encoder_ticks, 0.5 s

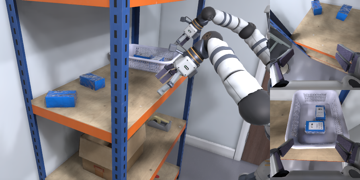R joints 152 28 79 77 -86 -79 -132, 580 -145 1087, 64 2 -77, 3 -100 -1, 120. L joints 158 64 80 113 -101 -96 -116, 466 352 1057, 63 28 -72, 38 -92 -3, 120. Torso joints 380. Camera 189 1062 1385, 42 -81 -42, -88 -48 3
3777,2365,2948,2926,1065,1155,543,120,3850,2771,2954,3328,900,954,732,120,380

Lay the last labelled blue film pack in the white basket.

3839,2459,2995,3120,1084,1085,647,120,3849,2771,2953,3328,899,954,733,120,380
